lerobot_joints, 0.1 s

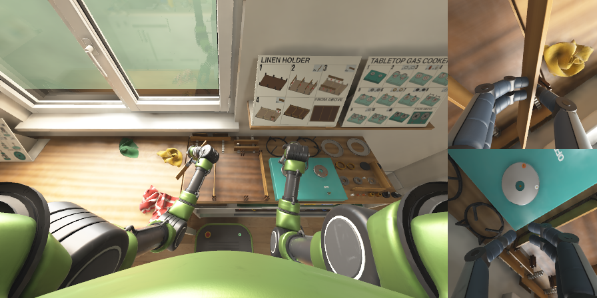R joints 14 -5 117 -11 -66 -161, 502 -339 953, 14 0 -99, -85 52 -12, 19, tips 0 -19 145, 12 18 146, -12 18 147. L joints -22 3 94 -57 -85 -101, 527 183 892, 17 26 -95, 51 80 31, 0, tips 0 16 147, 12 2 137, -12 2 137. Torso joints 708. Base. Head 0 58. Camera 102 -1 1699, 53 0 -85, 0 -100 0
{"right_j1.pos": 13.7, "right_j2.pos": -4.5, "right_j3.pos": 116.6, "right_j4.pos": -10.8, "right_j5.pos": -66.2, "right_j6.pos": -160.9, "right_grip.pos": 15, "right_thumb_x.pos": 0.0, "right_thumb_y.pos": -18.6, "right_thumb_z.pos": 145.3, "right_index_x.pos": 11.5, "right_index_y.pos": 17.6, "right_index_z.pos": 146.5, "right_middle_x.pos": -11.5, "right_middle_y.pos": 17.8, "right_middle_z.pos": 146.7, "left_j1.pos": -22.3, "left_j2.pos": 3.0, "left_j3.pos": 94.2, "left_j4.pos": -57.1, "left_j5.pos": -85.1, "left_j6.pos": -101.4, "left_grip.pos": 0, "left_thumb_x.pos": 0.0, "left_thumb_y.pos": 16.5, "left_thumb_z.pos": 146.7, "left_index_x.pos": 11.5, "left_index_y.pos": 1.6, "left_index_z.pos": 137.2, "left_middle_x.pos": -11.5, "left_middle_y.pos": 1.9, "left_middle_z.pos": 136.8, "t1.pos": 707.7, "forward.pos": 0.0, "left.pos": 0.0, "turn_left.pos": 0.0, "pan.pos": -0.1, "tilt.pos": 58.0}

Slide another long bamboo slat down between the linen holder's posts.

{"right_j1.pos": 13.7, "right_j2.pos": -4.5, "right_j3.pos": 116.6, "right_j4.pos": -10.8, "right_j5.pos": -66.2, "right_j6.pos": -160.9, "right_grip.pos": 15, "right_thumb_x.pos": 0.0, "right_thumb_y.pos": -18.5, "right_thumb_z.pos": 145.3, "right_index_x.pos": 11.5, "right_index_y.pos": 18.5, "right_index_z.pos": 146.4, "right_middle_x.pos": -11.5, "right_middle_y.pos": 18.0, "right_middle_z.pos": 146.5, "left_j1.pos": -21.9, "left_j2.pos": 3.5, "left_j3.pos": 93.1, "left_j4.pos": -58.8, "left_j5.pos": -93.8, "left_j6.pos": -95.6, "left_grip.pos": 0, "left_thumb_x.pos": 0.0, "left_thumb_y.pos": -9.7, "left_thumb_z.pos": 134.0, "left_index_x.pos": 11.5, "left_index_y.pos": 17.0, "left_index_z.pos": 126.3, "left_middle_x.pos": -11.5, "left_middle_y.pos": 17.2, "left_middle_z.pos": 125.9, "t1.pos": 707.8, "forward.pos": 0.1, "left.pos": 0.0, "turn_left.pos": 0.0, "pan.pos": -0.1, "tilt.pos": 58.0}
